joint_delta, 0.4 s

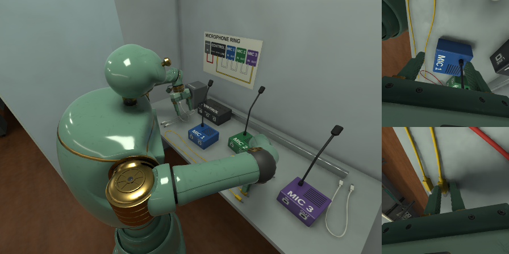R joints 100 2 -125 63 147 -107 151, 488 -113 823, -35 -35 -87, 80 36 -47, 19. L joints -29 70 50 133 132 -111 1, 330 375 967, 15 -31 -94, 90 43 0, 80. Torso joints 282. Base. Camera 150 -484 1507, 19 77 -60, 97 -26 -2

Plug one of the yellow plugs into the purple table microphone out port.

R500511498524486516505499 L500501499500500501500500 B500500500
